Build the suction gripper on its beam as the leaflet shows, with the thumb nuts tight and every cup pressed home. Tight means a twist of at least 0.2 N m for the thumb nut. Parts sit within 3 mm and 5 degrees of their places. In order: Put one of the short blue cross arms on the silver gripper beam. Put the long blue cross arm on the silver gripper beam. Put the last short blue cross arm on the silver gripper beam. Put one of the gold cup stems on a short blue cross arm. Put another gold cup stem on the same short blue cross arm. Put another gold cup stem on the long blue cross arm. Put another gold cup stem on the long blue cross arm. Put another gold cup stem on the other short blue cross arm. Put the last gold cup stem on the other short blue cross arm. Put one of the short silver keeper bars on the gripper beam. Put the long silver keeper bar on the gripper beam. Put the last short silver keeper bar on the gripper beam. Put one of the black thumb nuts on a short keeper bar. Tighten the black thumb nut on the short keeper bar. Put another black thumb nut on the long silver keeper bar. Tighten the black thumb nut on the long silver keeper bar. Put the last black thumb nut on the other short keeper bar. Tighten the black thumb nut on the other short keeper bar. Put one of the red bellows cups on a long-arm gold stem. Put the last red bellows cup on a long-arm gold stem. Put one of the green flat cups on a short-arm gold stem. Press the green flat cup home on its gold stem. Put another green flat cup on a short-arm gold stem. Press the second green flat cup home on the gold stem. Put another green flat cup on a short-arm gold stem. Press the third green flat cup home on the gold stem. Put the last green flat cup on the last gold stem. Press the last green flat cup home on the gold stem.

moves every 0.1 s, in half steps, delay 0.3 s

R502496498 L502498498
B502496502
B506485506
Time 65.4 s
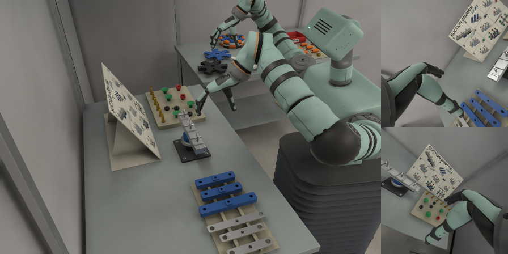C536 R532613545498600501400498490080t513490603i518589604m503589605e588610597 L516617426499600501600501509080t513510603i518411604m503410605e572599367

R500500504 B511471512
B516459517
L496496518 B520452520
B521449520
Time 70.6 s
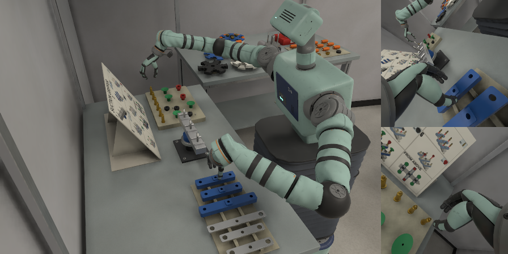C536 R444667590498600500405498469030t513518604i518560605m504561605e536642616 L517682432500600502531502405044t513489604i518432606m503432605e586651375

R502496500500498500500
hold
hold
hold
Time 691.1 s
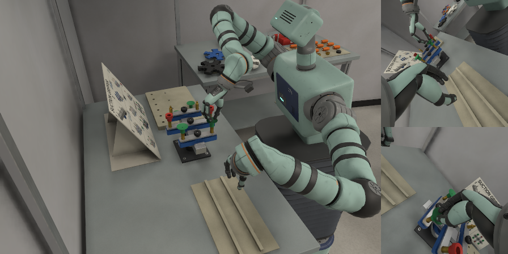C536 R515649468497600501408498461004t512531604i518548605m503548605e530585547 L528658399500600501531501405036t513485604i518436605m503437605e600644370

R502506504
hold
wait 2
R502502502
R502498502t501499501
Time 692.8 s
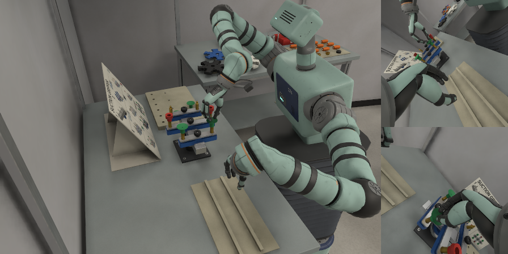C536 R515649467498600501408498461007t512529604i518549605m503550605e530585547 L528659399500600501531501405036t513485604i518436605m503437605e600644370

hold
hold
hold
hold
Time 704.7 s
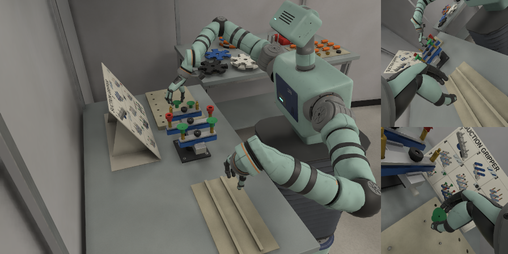C536 R478670535497600501415498448034t514513605i518560605m503559605e535613610 L528659399500600501531501405036t513485604i518436605m503437605e600644370

R497420464498502502500
R494438440496508504500
R496458422496512504500
R496476414496512506500
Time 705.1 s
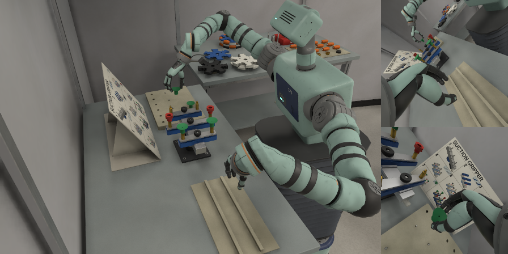C536 R479652533497600501415498448034t514513605i518560605m503559605e536606608 L528659400500600501531501405036t513485604i518436605m503437605e600644370

R496488414496512506500
R496494424496510506500
R496498438496508506500
R499506456496506504500
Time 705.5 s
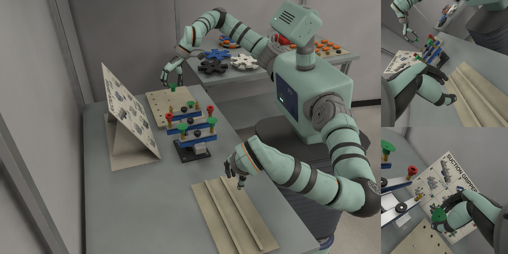C536 R477642514494600498411494456034t514513605i518560605m503559604e528599591 L528659399500600501531501405036t513485604i518436605m503437605e600644370

R501512472
R504516486498502502500
R502516498
R502514502
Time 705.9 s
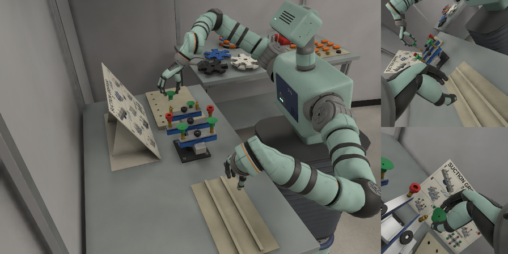C536 R476643501491600497409491461034t514513605i518560605m503559604e524598582 L528659399500600501531501405036t513485604i518436605m503437605e600644370

R502510504
hold
hold
hold
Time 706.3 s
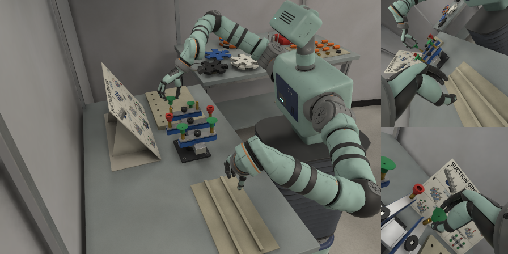C536 R476647500490599497408490462034t514513605i518560605m503559604e523599581 L528659399500600501531501405036t513485604i518436605m503437605e600644370

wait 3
R500498502500500498500
R500498500502500496500
R500498500502500494500
R498498502502500492500
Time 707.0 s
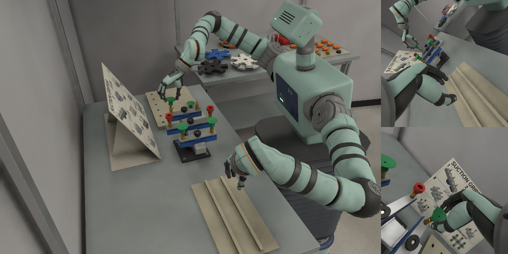C536 R476647500491599496408490461034t514513605i518560605m503559604e523600581 L528659399500600501531501405036t513485604i518436605m503437605e600644370

R498500502502500492500
R498500502502500492500
R498498502502500494500
R500498502502500496500
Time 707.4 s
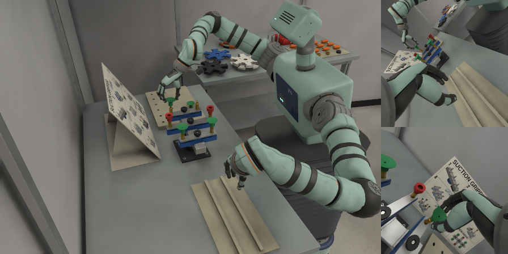C536 R475648500495600498408495461034t514513605i518560605m503559604e523600580 L528659399500600501531501405036t513485604i518436605m503437605e600644370

R502498502502500498500
hold
hold
hold
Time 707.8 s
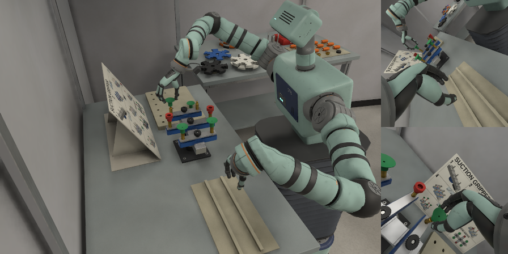C536 R475648500500600499408500461034t514513605i518560605m503559604e522600578 L528659399500600501531501405036t513485604i518436605m503437605e600644370

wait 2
R500498504
R500500504500500498500
R502502502
R502504502
hold
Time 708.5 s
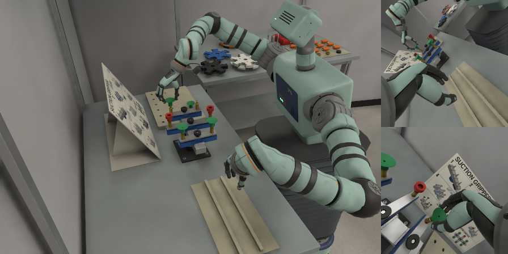C536 R475648500500600500408500461034t514513605i518560605m503559604e522600578 L528659399500600501531501405036t513485604i518436605m503437605e600644370

R502502504
R502502502
R502502502
hold
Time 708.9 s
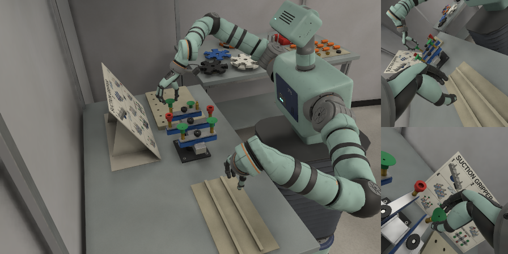C536 R475649500501600500408501461034t514513605i518560605m503559604e522601578 L528659399500600501531501405036t513485604i518436605m503437605e600644370

hold
hold
hold
hold
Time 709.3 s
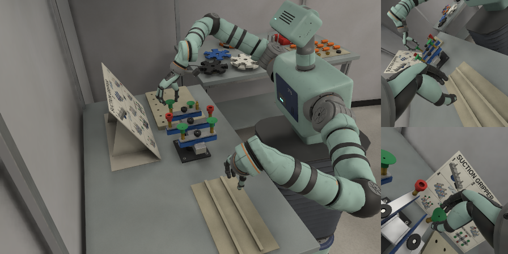C536 R475650500501600500408501461034t514513605i518560605m503559604e521601578 L528659399500600501531501405036t513485604i518436605m503437605e600644370

Rt500502499i500501500m500501500
Rt501500500i500499500m500499500
Rt500499500i500501500m500501500
Rt500498500i500501500m500501500
Rt500498500i500503500m500503500
Rt500497500i500503500m500503500
Rt499494500i500509500m500510500
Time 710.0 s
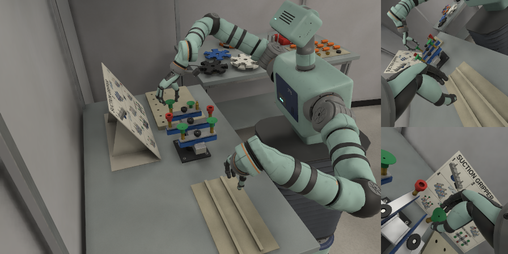C536 R475650500501600500408501461036t514511605i518561605m503560605e521601578 L528659399500600501531501405036t513485604i518436605m503437605e600644370

Rt499496500
hold
Rt499500500
Ri500501500
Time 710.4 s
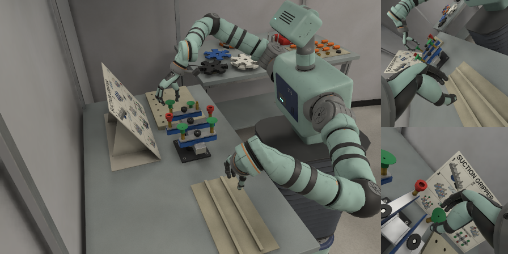C536 R475650500501600500408501461044t514508605i518565605m503565605e521601578 L528659399500600501531501405036t513485604i518436605m503437605e600644370

hold
Rm500501501
R502494502500500502500
R502492502e502492496
R504488504500500504500
R504484504500500506500
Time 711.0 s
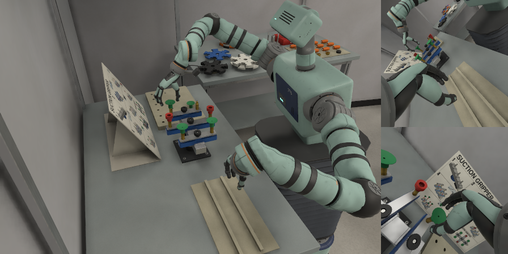C536 R475650500501600500408501461052t513506605i518571605m503572605e521601578 L528659399500600501531501405036t513485604i518436605m503437605e600644370

R504488502
R504490500500500502500
hold
hold
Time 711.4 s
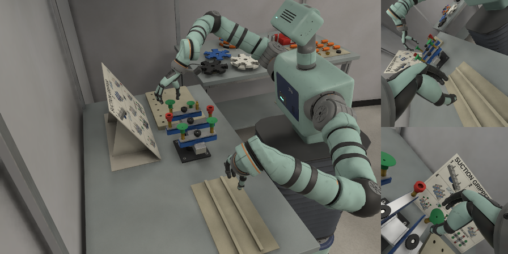C536 R475648500498600500408498461052t513506605i518571605m503572606e523599578 L528659399500600501531501405036t513485604i518436605m503437605e600644370

hold
Rt500503500i500494500m500494500
R502498504t500509500i500489500m500489500
Rt500510500i500488500m500488500
Rt500510500i500488500m500487500
Rt500511500i500488500m500487500
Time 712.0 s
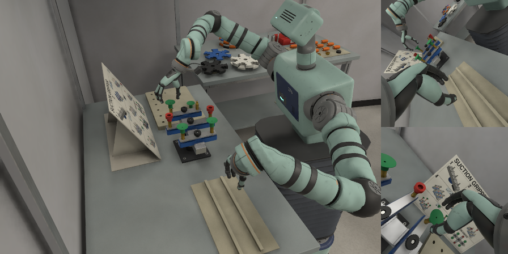C536 R475647500498600500408498461048t513508605i518568605m503569606e523598578 L528659399500600501531501405036t513485604i518436605m503437605e600644370

Rt500511500i500490500m500491500
Rt500512499m500493499
Rt500505499i500496499
Rt501514495i499490496m501494497
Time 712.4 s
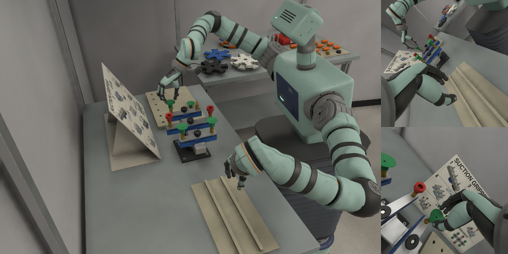C536 R475648500498600500408498461020t513520605i518553606m503553606e523598578 L528659399500600501531501405036t513485604i518436605m503437605e600644370

Rt500502500i500499500m500499500
Rt501508498i500496499m500498499
R502498502t501513495i500492497m500496499
R502500504t500498501i500501501m500501501
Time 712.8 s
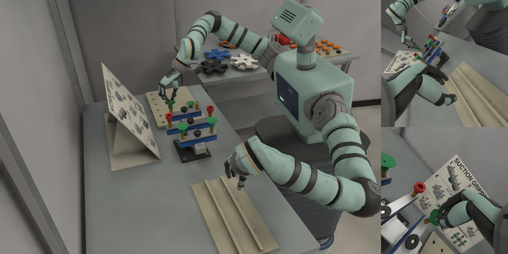C536 R475648500498600500408498461000t513533603i517544603m504546604e523598578 L528659399500600501531501405036t513485604i518436605m503437605e600644370

R502500504t499494502i500504501m500503501
R502500504t500494502i500504501
R502500504
R502502504
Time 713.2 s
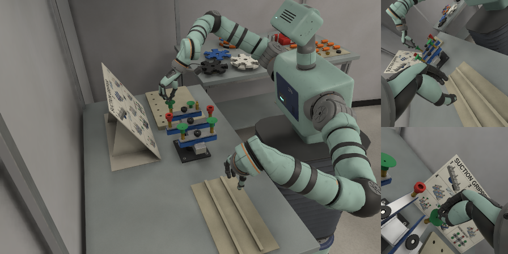C536 R475648500498600500408498461000t513536602i518544604m503544604e523599578 L528659399500600501531501405036t513485604i518436605m503437605e600644370

R502502502
R502502502
R502502504
R502504504
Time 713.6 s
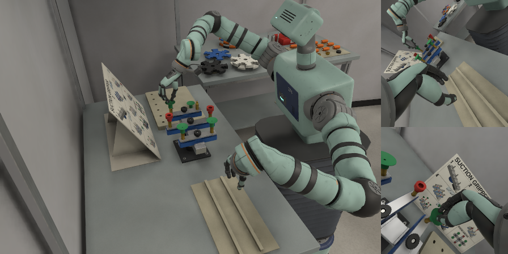C536 R475649500498600500408498461004t513531604i518548605m503548605e522599578 L528659399500600501531501405036t513485604i518436605m503437605e600644370

Ri499500500
R502506502
R502508502
Rt501499501
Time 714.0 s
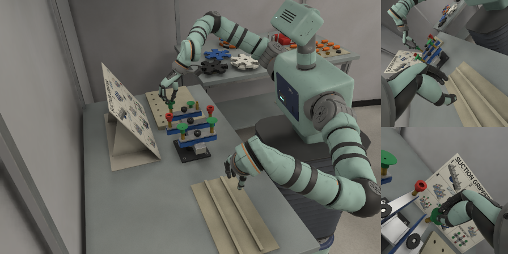C536 R475649500497600500408498461004t513531604i518548605m503548605e522599578 L528659399500600501531501405036t513485604i518436605m503437605e600644370

hold
R500510504
Rt501498501
hold
Ri501500500
Rt501497501
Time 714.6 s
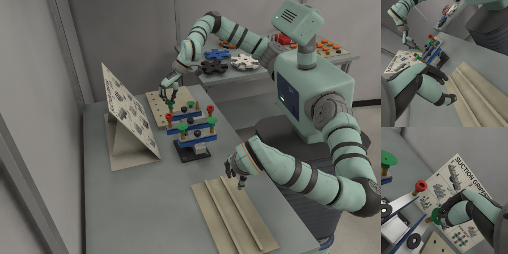C536 R476649500497600500408498461004t512532604i517548605m503548605e522599578 L528658399500600501531501405036t513485604i518436605m503437605e600644370

R500508502
R500502502
R500498502t501496501
R500496502
R502494504
hold
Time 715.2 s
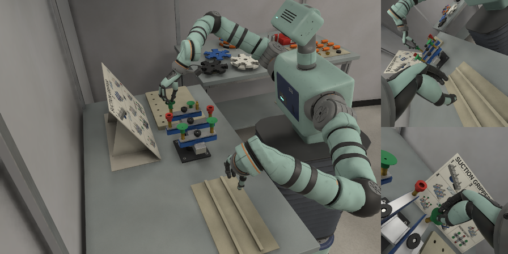C536 R475649500498600500408498461005t513531605i518548605m503548605e522599578 L528659399500600501531501405036t513485604i518436605m503437605e600644370

Rt500500499
Rt499502499
hold
Rt499496500i499506500m500506500
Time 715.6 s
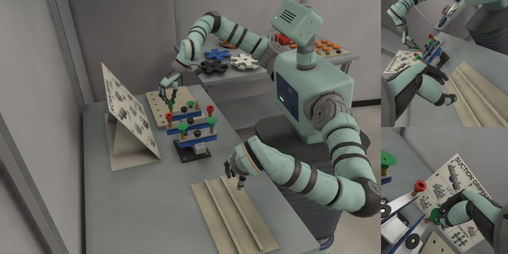C536 R475649500498600500408498461007t513528605i518548605m503548605e522599578 L528658399500600501531501405036t513485604i518436605m503437605e600644370

Rt500489500i499512500m500512500
Rt500484500i500516500m500515500
Rt500482500i500517500m500516500
Rm500512500
hold
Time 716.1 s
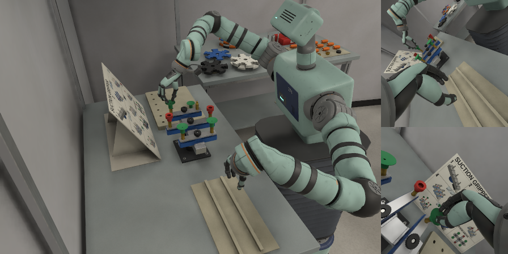C536 R475649500498600500408498461015t512526605i518553605m503553605e522599578 L528659399500600501531501405036t513485604i518436605m503437605e600644370

hold
Ri500501500
hold
hold
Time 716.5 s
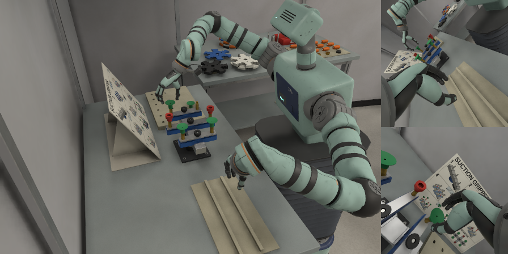C536 R475649500498600500408498461049t512508605i518570605m503570605e522599578 L528659399500600501531501405036t513485604i518436605m503437605e600644370

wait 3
R502498502
R502500502
R502502504
R502502504
R502502504
R502504502
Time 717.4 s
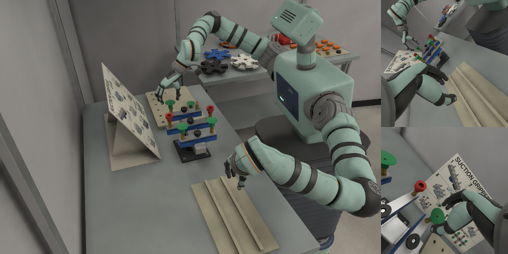C536 R475649500498600500408498461050t512508605i518570605m503570605e522599578 L528659399500600501531501405036t513485604i518436605m503437605e600644370

R502504502
R502502504
R502502504
hold
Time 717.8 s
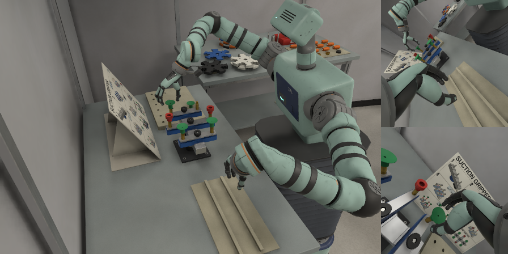C536 R475651500497600501408498461050t512508605i518570605m503570605e522600578 L528659399500600501531501405036t513485604i518436605m503437605e600644370

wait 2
Rt500505500i500495500m500495500
hold
R504498502t500505500i500495500m500495500
Rt500504500i500495500m500495500
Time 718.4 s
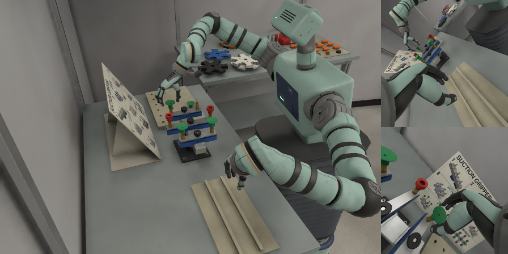C536 R475651500498600500408498461050t512508605i518570605m503570605e522600579 L528659399500600501531501405036t513485604i518436605m503437605e600644370

Rt500504500
Rt500502500i500499500m501500500
Rt500503500i500498500m500501500
hold
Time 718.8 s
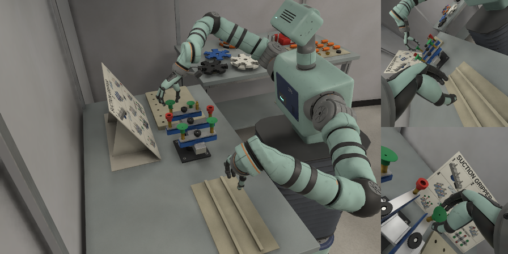C536 R475651500498600500408498461038t512513605i518564605m503564605e522600579 L528659399500600501531501405036t513485604i518436605m503437605e600644370

Rt500504500i500496500m500498500
hold
R502500502t500504499i500496499
Ri500496499m500498500
R502498504
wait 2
